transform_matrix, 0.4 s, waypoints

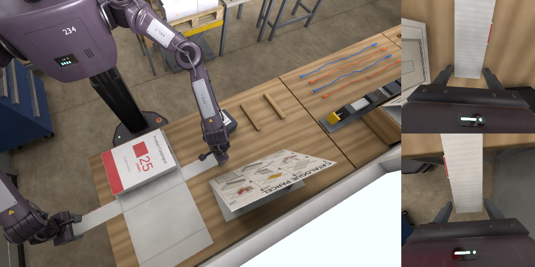R 604 -331 10, 0 0 -100, 100 0 0, 77. L 601 356 14, 0 0 -100, -100 -1 0, 77. Base. Camera 803 160 908, -36 19 -91, 45 89 1
right matrix: -0.004 1.000 -0.002 0.604 1.000 0.004 0.000 -0.331 0.000 -0.002 -1.000 0.010; gripper: 0.077
left matrix: 0.008 -1.000 0.005 0.601 -1.000 -0.008 0.000 0.356 0.000 -0.005 -1.000 0.014; gripper: 0.077
base: 0.000 0.000 0.000

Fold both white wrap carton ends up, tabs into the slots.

right matrix: -0.003 1.000 0.000 0.605 1.000 0.003 0.000 -0.331 0.000 0.000 -1.000 0.007
left matrix: 0.008 -1.000 0.005 0.601 -1.000 -0.008 0.001 0.356 -0.001 -0.005 -1.000 0.011
